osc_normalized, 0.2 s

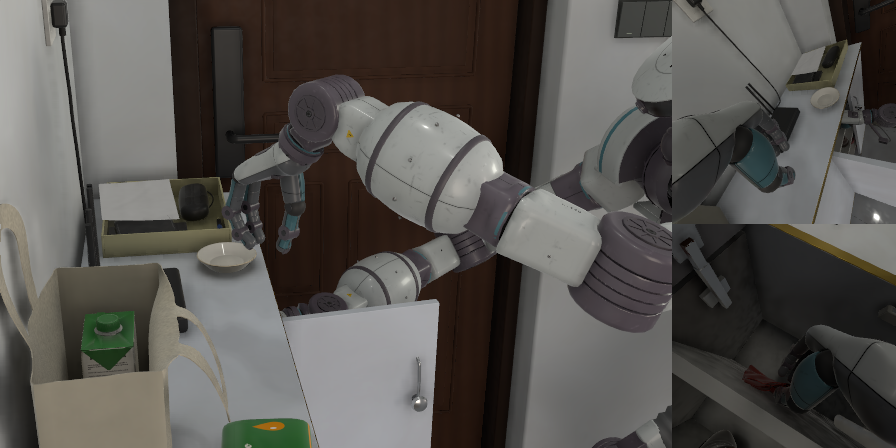R 978 -170 776, 83 18 -53, 52 12 85, 19, tips 22 40 152, 30 79 154, 6 79 154. L 890 92 1125, 0 1 -100, -74 67 1, 30, tips 22 -33 153, 29 -83 155, 6 -83 154. Camera 1044 1404 1679, -18 -91 -37, -98 19 1

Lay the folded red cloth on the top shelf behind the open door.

[0.000, -0.001, 0.014, 0.000, 0.000, 0.000, 0.61, 0.000, -0.008, 0.003, 0.000, -0.006, 0.003, 0.000, 0.000, 0.000, 0.000, 0.000, 0.000, 0.000, 0.000, 0.000, 0.49, 0.000, 0.000, 0.000, 0.000, 0.000, 0.000, 0.000, 0.000, 0.000]
